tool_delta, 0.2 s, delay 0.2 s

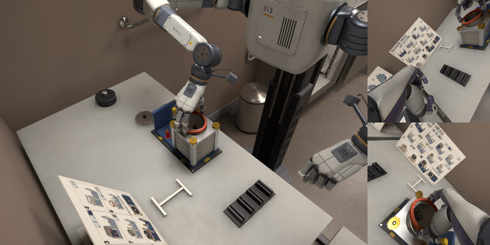R 8 625 621, 3 100 7, -65 8 -76, 84, tips 15 -3 124, 24 95 125, 6 96 126, -10 41 64, -22 40 59. L 315 580 359, 0 100 0, 97 0 25, 20, tips 17 -23 106, 17 -72 108, 6 -44 74, -10 -40 66, -22 -39 59. Base. Camera 1678, -2 71 70, 100 3 0

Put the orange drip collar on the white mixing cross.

R501494502500500500488t500503500i500498500m500499500r500500499l500500500 L500500500500500500499t500500501i500500500m500501500r500500500l500500500 B500500500
